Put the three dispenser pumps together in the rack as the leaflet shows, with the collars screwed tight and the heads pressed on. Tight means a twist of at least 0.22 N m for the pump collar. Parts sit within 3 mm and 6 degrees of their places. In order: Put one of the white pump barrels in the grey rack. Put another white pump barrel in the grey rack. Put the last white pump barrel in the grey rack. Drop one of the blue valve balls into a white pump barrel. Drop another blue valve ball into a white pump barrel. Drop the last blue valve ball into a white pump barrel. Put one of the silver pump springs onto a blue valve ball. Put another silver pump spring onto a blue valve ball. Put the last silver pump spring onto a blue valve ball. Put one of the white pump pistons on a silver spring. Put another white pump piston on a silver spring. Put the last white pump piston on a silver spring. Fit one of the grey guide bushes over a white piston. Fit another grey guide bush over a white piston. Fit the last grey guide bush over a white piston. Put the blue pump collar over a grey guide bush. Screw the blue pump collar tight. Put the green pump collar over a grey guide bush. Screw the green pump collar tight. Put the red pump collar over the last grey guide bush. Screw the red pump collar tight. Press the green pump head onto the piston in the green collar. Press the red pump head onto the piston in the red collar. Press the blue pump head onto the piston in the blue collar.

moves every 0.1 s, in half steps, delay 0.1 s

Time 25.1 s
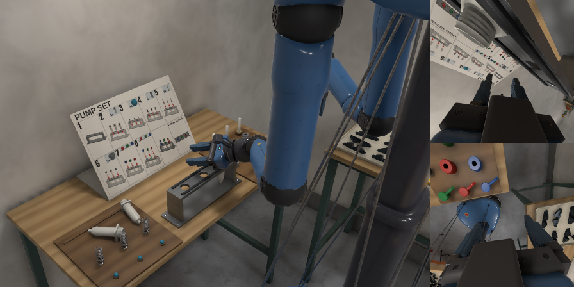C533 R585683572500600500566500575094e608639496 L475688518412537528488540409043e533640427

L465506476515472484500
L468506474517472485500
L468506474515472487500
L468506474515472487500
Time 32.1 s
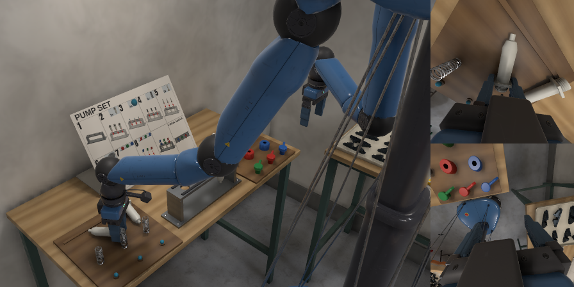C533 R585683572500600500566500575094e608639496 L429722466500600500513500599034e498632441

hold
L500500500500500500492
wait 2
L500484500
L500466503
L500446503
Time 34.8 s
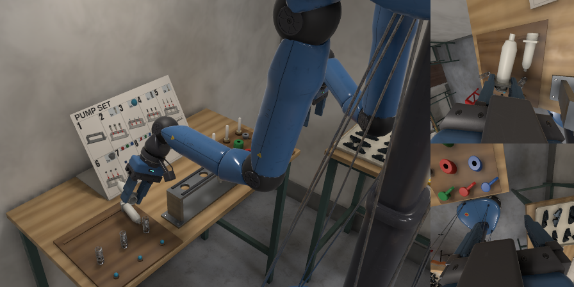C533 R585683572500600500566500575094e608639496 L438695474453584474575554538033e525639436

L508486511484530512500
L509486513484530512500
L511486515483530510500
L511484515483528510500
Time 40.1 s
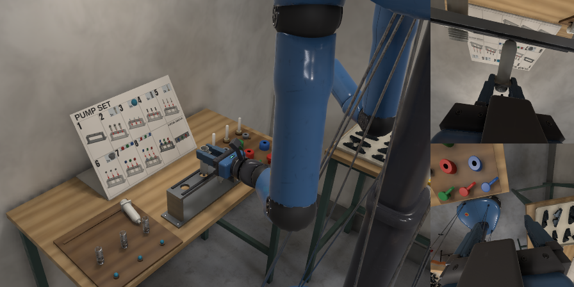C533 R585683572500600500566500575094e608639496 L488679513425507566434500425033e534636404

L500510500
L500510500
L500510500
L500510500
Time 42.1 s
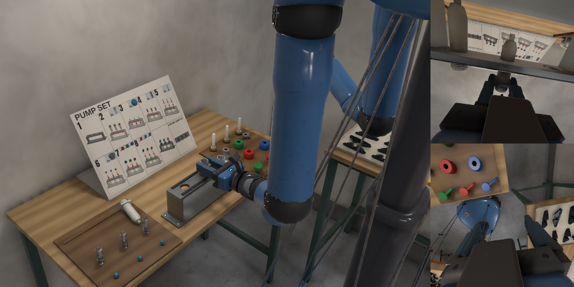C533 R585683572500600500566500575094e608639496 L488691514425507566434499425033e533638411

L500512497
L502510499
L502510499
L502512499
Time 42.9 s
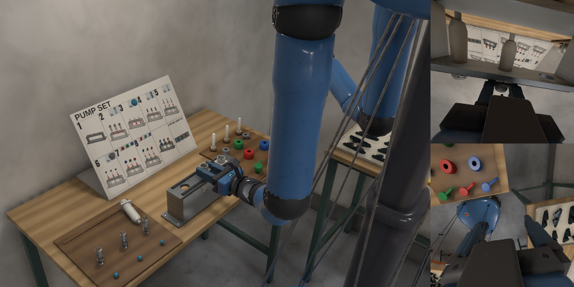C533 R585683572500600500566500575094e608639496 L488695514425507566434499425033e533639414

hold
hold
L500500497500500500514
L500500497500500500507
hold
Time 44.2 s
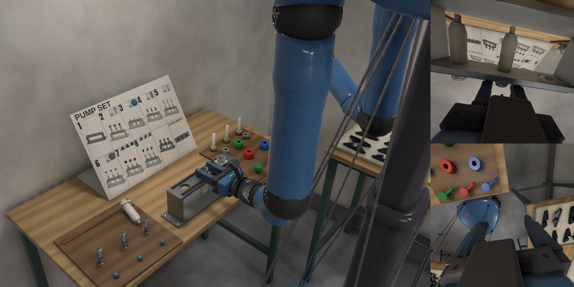C533 R585683572500600500566500575094e608639496 L488694513425507566434499425040e533638413

L496452498500498497500
L488446497504492495500
L474462494509484489500
L460486492513478483500
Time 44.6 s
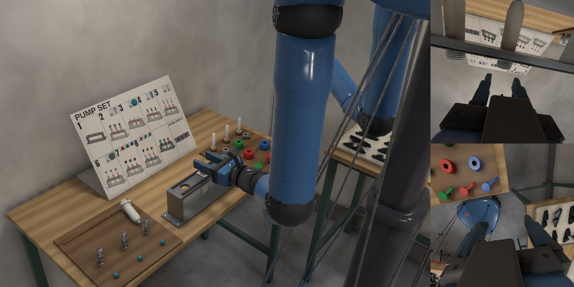C533 R585683571500600500566500575094e608639496 L485685513422509561439505421046e534637409

L451498491513474481500
L452502488513472481500
L456504487513472481500
L458506486514472482500
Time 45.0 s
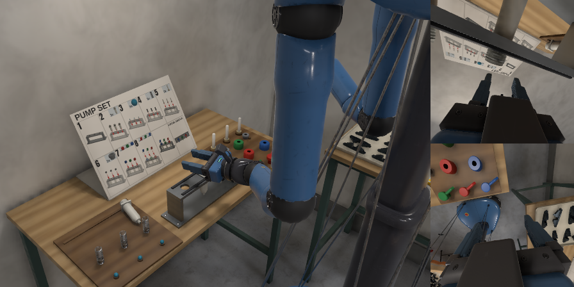C533 R585683572500600500566500575094e608639496 L474685510413516546458521412046e535638413

L458506483514474482500
L461506484514474482500
L461506484514472482500
L463510483514472482500
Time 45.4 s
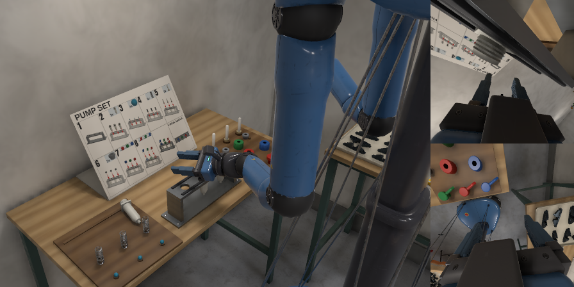C533 R585683571500600500566500575094e608639496 L465686507408524530480536409046e535639418

L464510482514472482500
L467510482514472482500
L468508484516472481500
L470510482514472482500
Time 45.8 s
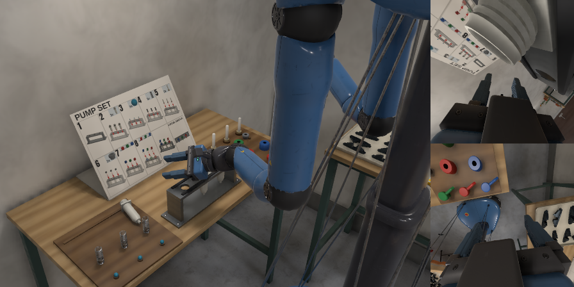C533 R585683572500600500566500575094e608639496 L458689503407535513505547412046e535640424

L471510484515472484500
L473512483515472484500
L475512483515472484500
L477512482515472484500
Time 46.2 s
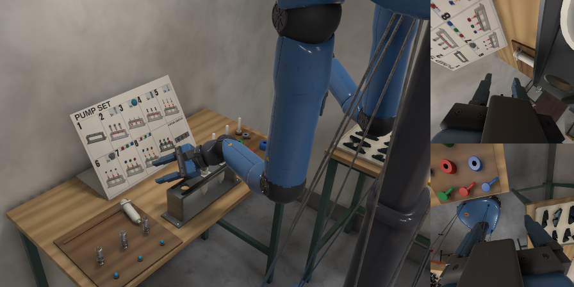C533 R585683572500600500566500575094e608639496 L451692499411545498530555422046e533640430

L478512484515472484500
L478514487515474484500
L479514488515474484500
L480512490515472484500
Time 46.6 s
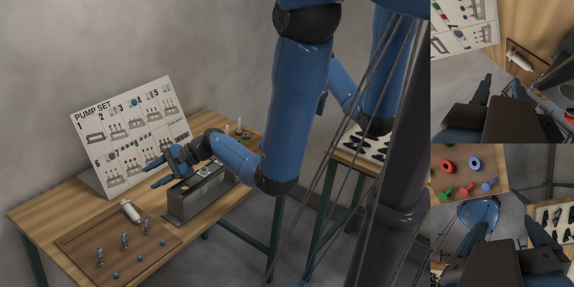C533 R585683572500600500566500575094e608639496 L447695496419557487551559437046e530639435

L482512489515472484500
L485512489515472484500
L486512491515472484500
L487512492515472484500
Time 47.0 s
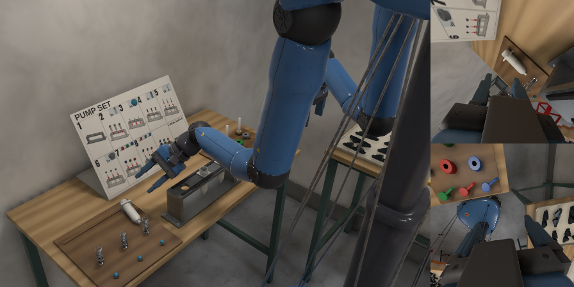C533 R585683572500600500566500575094e608639496 L443698493430568478570558458046e526639441

L487512492515472484500
L488512494517472485500
L489510495517472485500
L489510495517474483500
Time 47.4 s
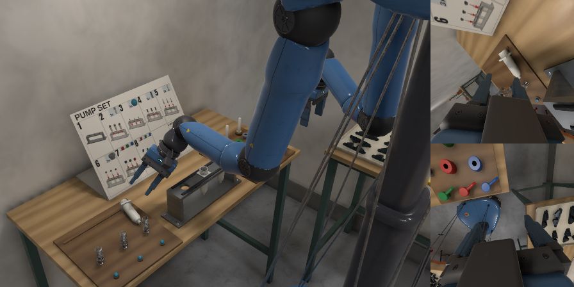C533 R585683572500600500566500575094e608639496 L440700492444579474583553481046e521637445

L489508498517474483500
L489508498515472484500
L488506501517472485500
L487504502518474484500
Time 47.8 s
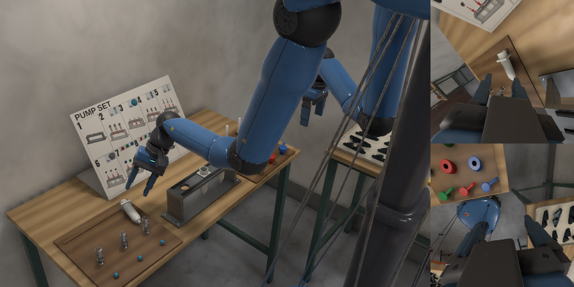C533 R585683572500600500566500575094e608639496 L438702492460588475590543506046e515636449

L487504502518474484500
L486502505517474483500
L485502506517474483500
L483500507518474484500
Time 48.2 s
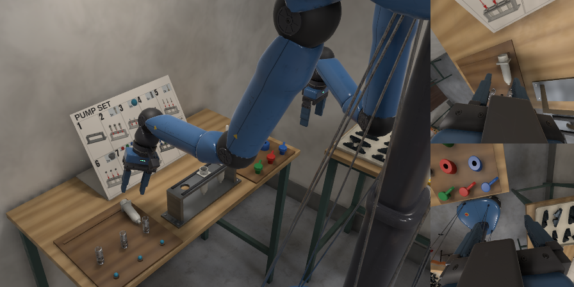C533 R585683572500600500566500575094e608639496 L434703493476595481591529529046e507633452

L483496507518474484500
L483494507518474484500
L483490507518474484500
L481490509518476484500
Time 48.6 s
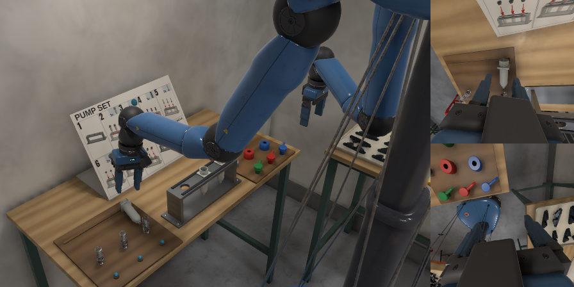C533 R585683572500600500566500575094e608639496 L431702495491599491586512550046e500630453

L486512508517480485500
L490538507512484489500
L492546503506492495500
L497542500
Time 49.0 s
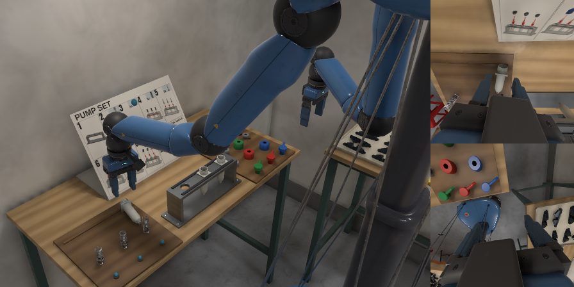C533 R585683572500600500566500575094e608639496 L428708496500600500580501560046e493626455

L502538499
L500532500500500500500
L500530500
L500528500
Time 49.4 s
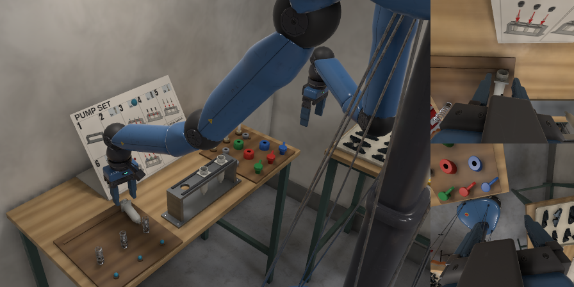C533 R585683572500600500566500575094e608639496 L428716496500600500580500560046e489623457

L502524499
L500518500
L498514501
L498510501
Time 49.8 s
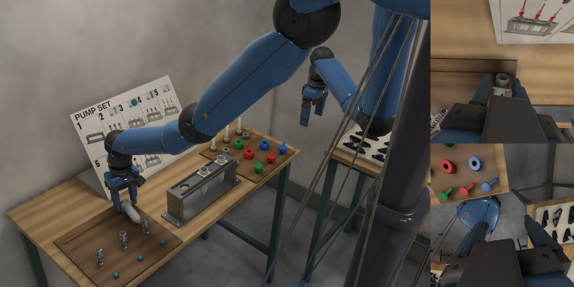C533 R585683572500600500566500575094e608639496 L428721496500600500580500560046e486620459

L500504500
hold
hold
hold
L500500500500500500482
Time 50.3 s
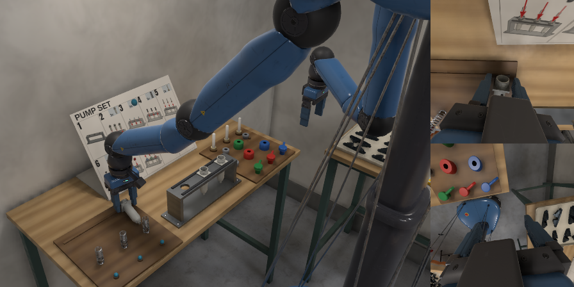C533 R585683572500600500566500575094e608639496 L428721496500600500580500560046e485620460

hold
hold
hold
hold
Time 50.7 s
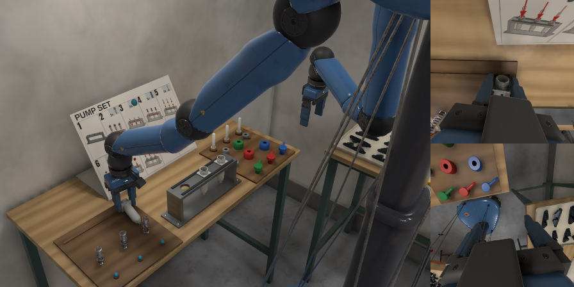C533 R585683572500600500566500575094e608639496 L428721496500600500580500560034e485620460

hold
hold
L500498500500500500493
L500500500500500500504
L502500499
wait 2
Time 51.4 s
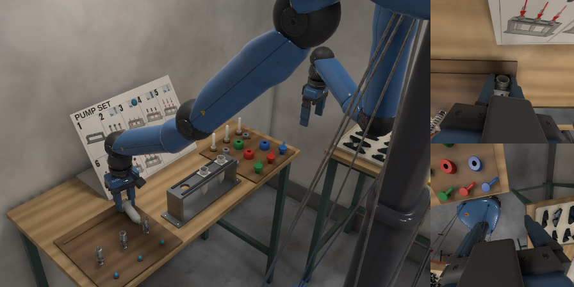C533 R585683572500600500566500575094e608639496 L428721496500600500580500560033e485620460

hold
L500486500
L500468497
L502448496
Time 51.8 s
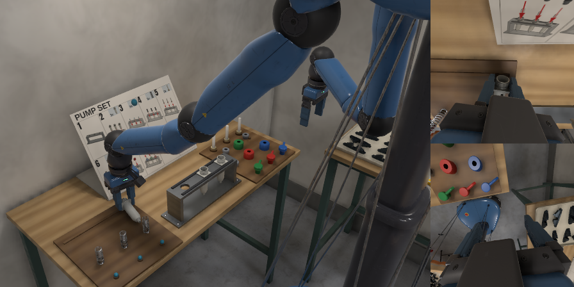C533 R585683572500600500566500575094e608639496 L428718496500600500580500560033e488623458

L504434495
L504424495498498501500
L502424493498496504500
L502452486494490512500
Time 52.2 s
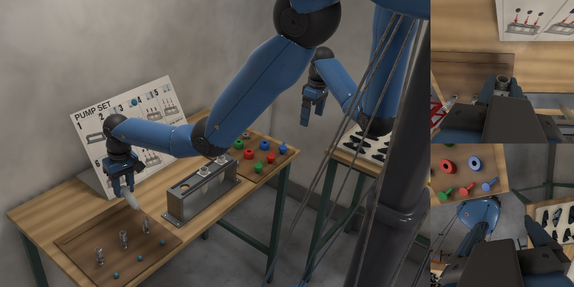C533 R585683571500600500566500575094e608639496 L429702495498600499579502562033e496628453

L500486476490482520500
L497502472488478524500
L496504474487478527500
L495500476491480529500
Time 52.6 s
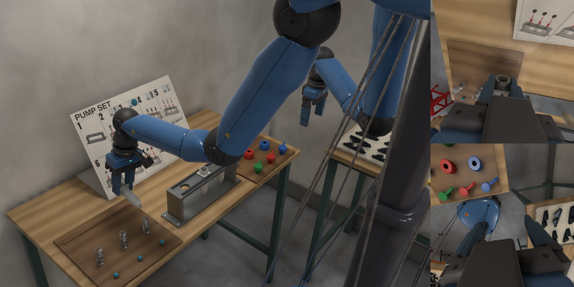C533 R585683572500600500566500575094e608639496 L428701489481598489567520572033e504632450

L495496476494482529500
L495494476494482529500
L495492476495484531500
L496488481498486534500
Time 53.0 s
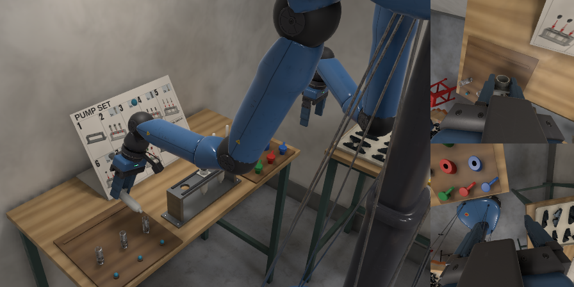C533 R585683572500600500566500575094e608639496 L427700484462591482550537578033e512636446

L497484482500486534500
L498480484502488533500
L499478486504492532500
L500474490505494534500
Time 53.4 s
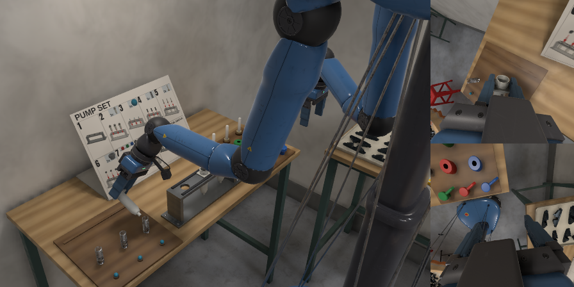C533 R585683572500600500566500575094e608639496 L427696480442579479532546583033e520638441

L502470493508494534500
L504468495510496535500
L505468496510498535500
L510466500512502533500
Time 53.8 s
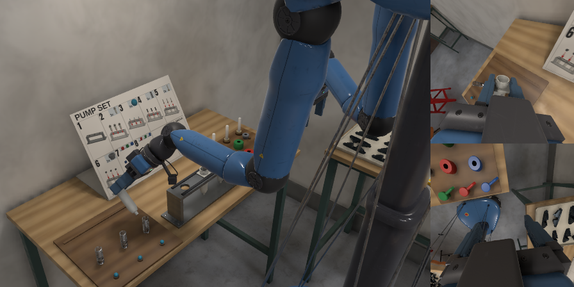C533 R585683572500600500566500575094e608639496 L427689479424563481517547587033e528639434

L514466505515506531500
L518466507517508530500
L519466509517510530500
L524464512518512529500
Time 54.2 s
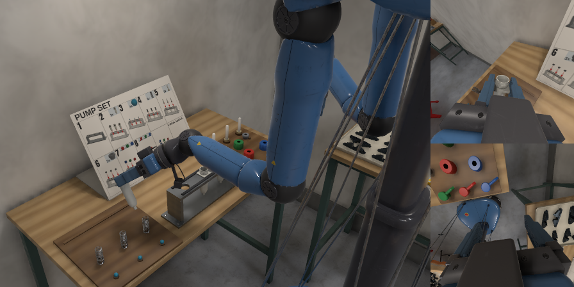C533 R585683572500600500566500575094e608639496 L431681481411545492512539591033e535640427

L528464514520514527500
L535466517520518525500
L541468522521520522500
L545472524520522517500
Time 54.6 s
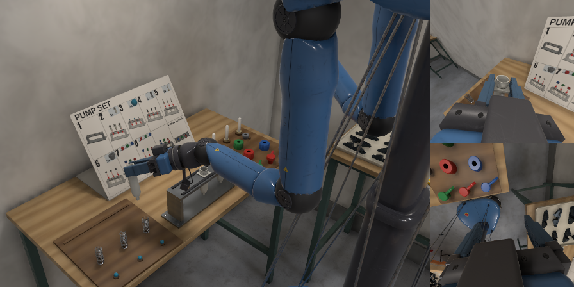C533 R585683572500600500566500575094e608639496 L438674485404527510518527595033e542639417

L546474526519524516500
L550478525519526513500
L555480524520528510500
L559482524519530509500
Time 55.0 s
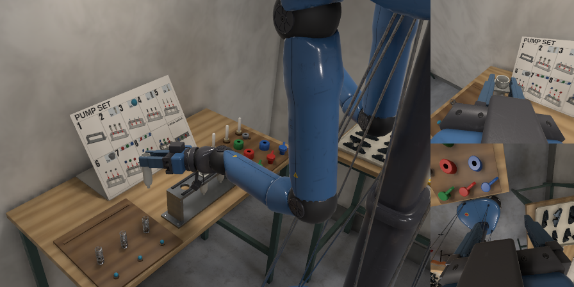C533 R585683572500600500566500575094e608639496 L450669491406515532534515593033e547636408

L561484520518530507500
L566488519517532503500
L569492519514532499500
L565498514510530497500
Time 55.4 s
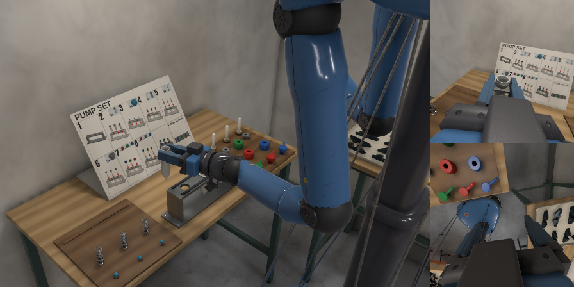C533 R585683572500600500566500575094e608639496 L464666495416508554554505584033e550633398

L557506510508526497500
L540520508506518498500
L524532505504510499500
L511530505
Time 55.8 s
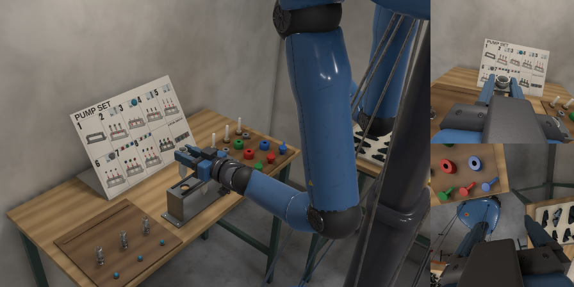C533 R585683571500600500566500575094e608639496 L474670497425506566566501575033e551631395

L502522503500502500500
L500512500
hold
hold
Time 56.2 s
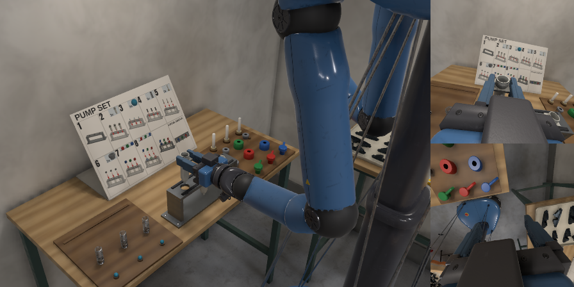C533 R585683572500600500566500575094e608639496 L474673497425506566566501575033e551631396

hold
L500500500
L498504501
L498508501499500498500
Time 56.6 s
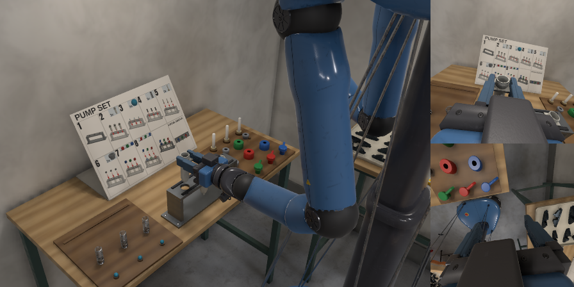C533 R585683572500600500566500575094e608639496 L474674497425506566566501575033e550632396

L498508501
L498508501
L500510500
L500510500499498498500
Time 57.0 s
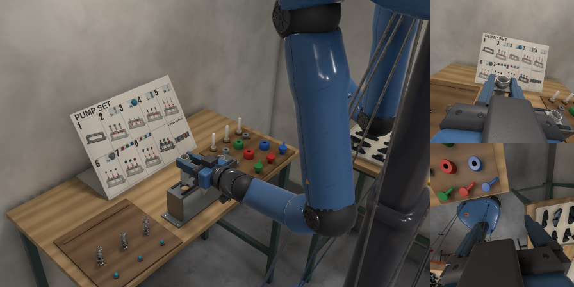C533 R585683572500600500566500575094e608639496 L474676497425507566566500575033e550632397

L500510500
L498510501
L500512500
L500512500
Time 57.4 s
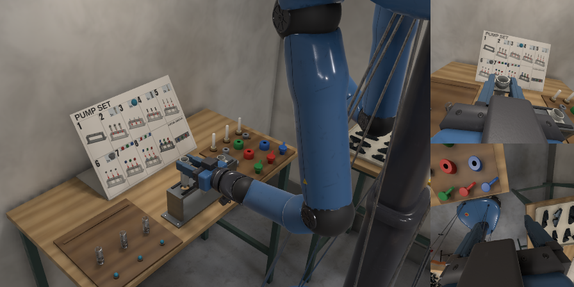C533 R585683572500600500566500575094e608639496 L474678497425508566566501575033e549633398

L500512500
L500510500
L502512499
L500512500
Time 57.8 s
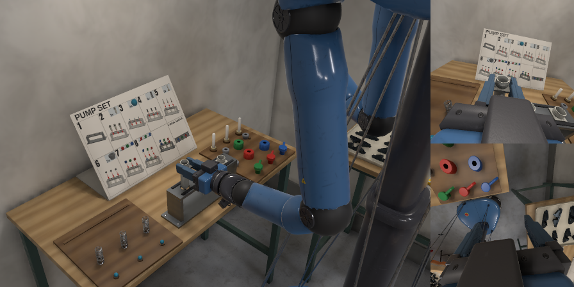C533 R585683572500600500566500575094e608639496 L474681497425508566566500575033e549633399

L500510500
L500510500
L500512500
L500512500
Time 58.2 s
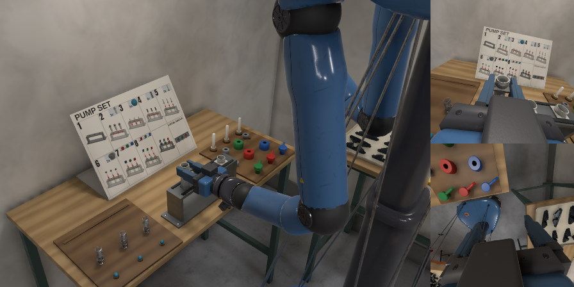C533 R585683572500600500566500575094e608639496 L474683497425508566566500575033e548634400

L502512499
L500510497
L500510497
L502512499
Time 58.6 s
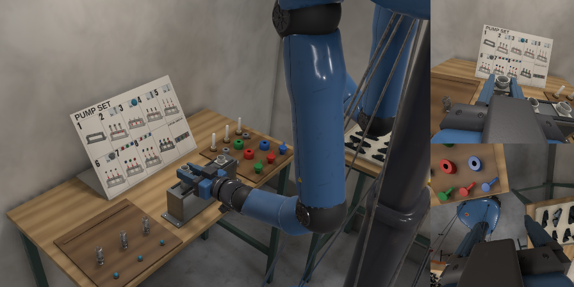C533 R585683572500600500566500575094e608639496 L474686497425507566566500575033e547634401

L502512499
L500512497
L499510498
L499512498
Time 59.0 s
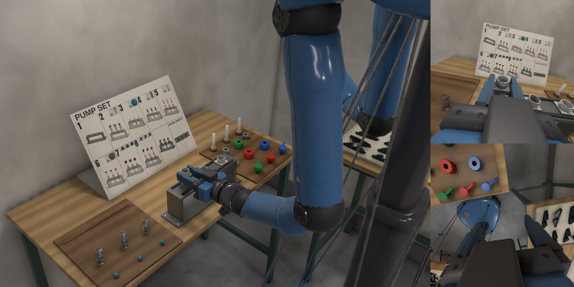C533 R585683572500600500566500575094e608639496 L474688497425508566566500575033e547635402

L502512499
L502510499
L502510499
L500512497
